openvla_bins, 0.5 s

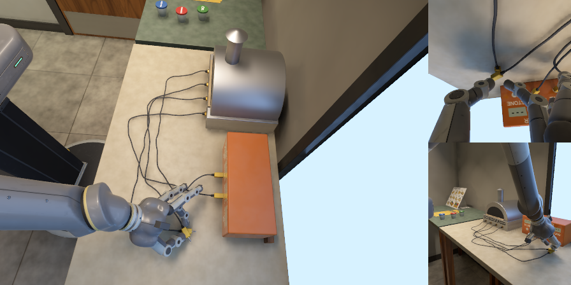R -92 246 638, 52 43 74, 23 -90 36, 17, tips 0 -22 176, 30 118 162, 0 19 177, -30 119 162. Camera 738, 9 -45 -89

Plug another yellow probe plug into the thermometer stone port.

129 126 127 118 150 154 50 128 128 128 128 128 128 128 128 128 128 129 127
